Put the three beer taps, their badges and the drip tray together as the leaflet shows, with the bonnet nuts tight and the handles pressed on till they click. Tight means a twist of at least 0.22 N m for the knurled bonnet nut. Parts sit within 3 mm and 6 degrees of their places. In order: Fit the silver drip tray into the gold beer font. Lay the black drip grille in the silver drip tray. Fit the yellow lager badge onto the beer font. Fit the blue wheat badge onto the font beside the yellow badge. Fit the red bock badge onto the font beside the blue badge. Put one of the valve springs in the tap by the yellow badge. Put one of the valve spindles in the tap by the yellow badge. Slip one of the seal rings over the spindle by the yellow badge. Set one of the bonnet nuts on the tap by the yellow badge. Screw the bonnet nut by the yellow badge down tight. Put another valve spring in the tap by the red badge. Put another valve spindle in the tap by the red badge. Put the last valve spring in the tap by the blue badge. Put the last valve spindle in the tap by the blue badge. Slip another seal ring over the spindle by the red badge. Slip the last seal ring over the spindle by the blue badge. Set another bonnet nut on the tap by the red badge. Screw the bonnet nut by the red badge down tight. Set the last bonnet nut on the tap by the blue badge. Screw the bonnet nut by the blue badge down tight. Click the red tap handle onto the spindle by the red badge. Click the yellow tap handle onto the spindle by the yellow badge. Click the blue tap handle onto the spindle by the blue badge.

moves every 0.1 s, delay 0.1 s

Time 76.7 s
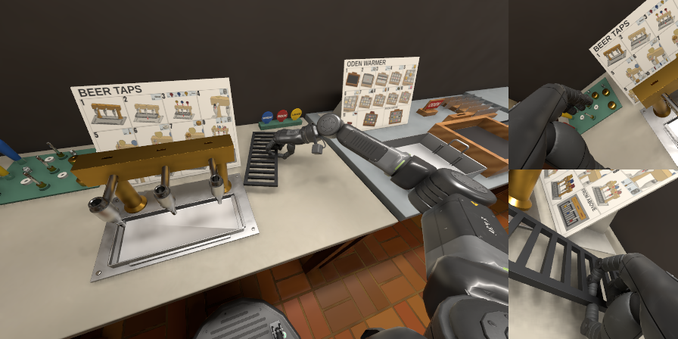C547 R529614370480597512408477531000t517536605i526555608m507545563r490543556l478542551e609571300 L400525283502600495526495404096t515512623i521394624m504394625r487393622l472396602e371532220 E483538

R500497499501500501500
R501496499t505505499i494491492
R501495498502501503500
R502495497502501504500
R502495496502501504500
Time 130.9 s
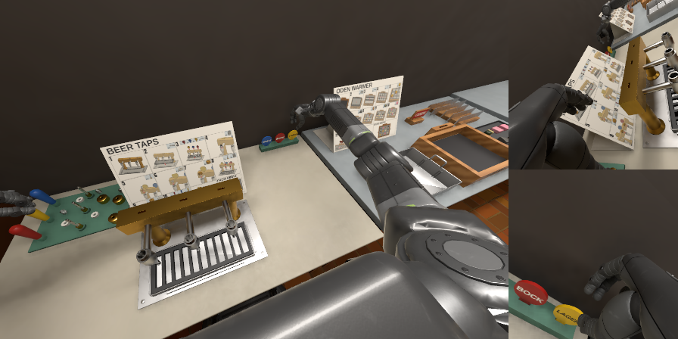C550 R555627427499599516464484592026t515526624i524567625m506567626r490540566l479539560e585582322 L382584284520596518431527432096t515512623i521394624m504394625r487393622l472396602e373548182 E480549

R501505504 L498511496502507500500
R501503502 L499505498
hold
hold
R501499499
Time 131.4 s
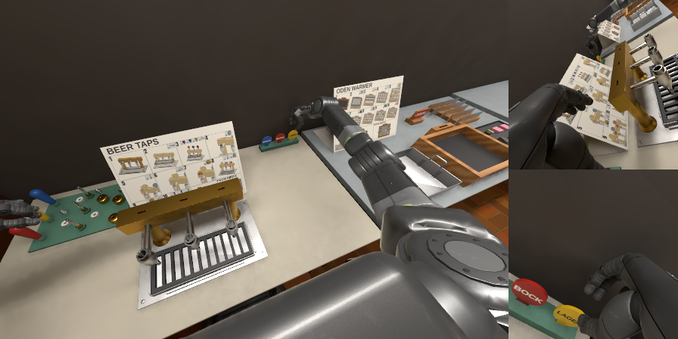C550 R555630429499599516464484592026t515526624i524567625m506567626r490540566l479539560e582582324 L381589282523596519425529441096t515512623i521394624m504394625r487393622l472396602e373549184 E480549

hold
L501499500500501500500
hold
R501501500 L501499500500500500500
R501503500
R500504500499500500500
R500505499
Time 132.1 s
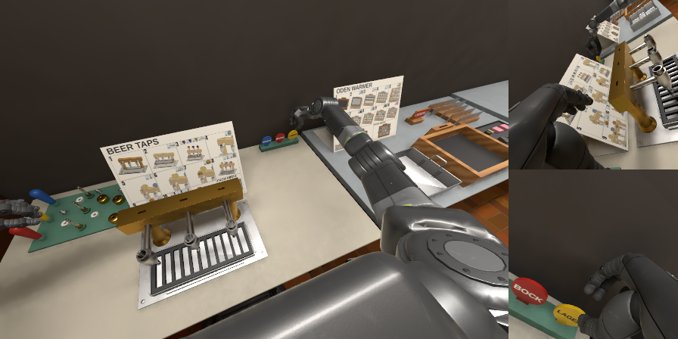C550 R555630429499599516464484592026t515526624i524567625m506567626r490540566l479539560e582582324 L382589282523596518425529441096t515512623i521394624m504394625r487393622l472396602e372549184 E480549

R500505500
R500506499
R500505500499500500500
R500505499
R500505500
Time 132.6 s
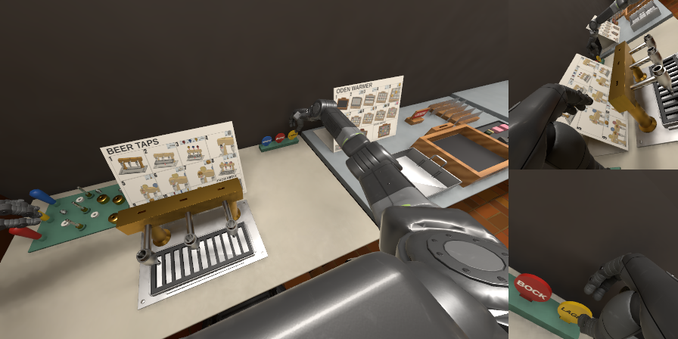C550 R555633429499599515464486592026t515526624i524567625m506567626r490540566l479539560e581583324 L382589282523596518425529441096t515512623i521394624m504394625r487393622l472396602e372549184 E480549

R501505499500500499500
R501505500
R501505500499500499500
R501506500
R501506500
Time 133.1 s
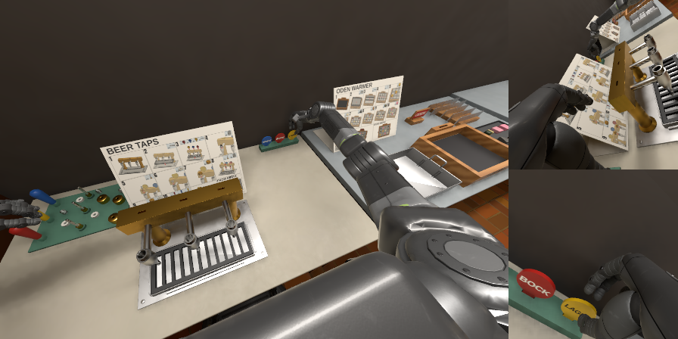C550 R555636429500599514464487592026t515526624i524567625m506567626r490540566l479539560e579583324 L382589282523596518425529441096t515512623i521394624m504394625r487393622l472396602e372549184 E480549

R501506499
R501506499499500500500
R501506500 L501499499
R500505500
R500505500
